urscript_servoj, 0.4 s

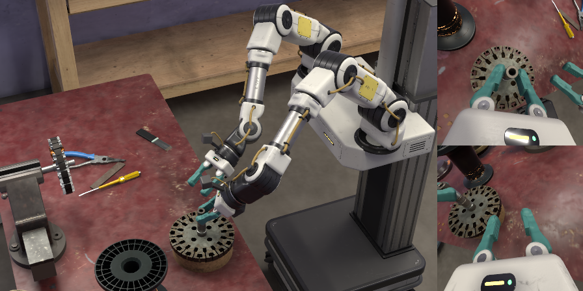R joints -19 47 28 91 -129 33 -55, 579 172 95, 83 30 -47, 33 -95 -3, 36. L joints 11 38 -18 85 -111 -50 -96, 615 303 128, 61 -36 -70, -50 -87 1, 18. Torso joints 518. Camera 1015 1470 1347, -27 -72 -63, -93 36 -1
servoj([-0.3285, 0.8211, 0.4808, 1.5813, -2.2462, 0.5726, -0.9556]) # right
rq_move(127) # right
servoj([0.1951, 0.6695, -0.3093, 1.4816, -1.9439, -0.8653, -1.6840]) # left
rq_move(192) # left
set_torso([0.518])

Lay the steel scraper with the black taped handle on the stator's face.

servoj([-0.3185, 0.7899, 0.4578, 1.6424, -2.0120, 0.7699, -0.9560]) # right
rq_move(109) # right
servoj([0.1943, 0.6646, -0.3116, 1.4854, -1.9472, -0.8670, -1.6826]) # left
rq_move(255) # left
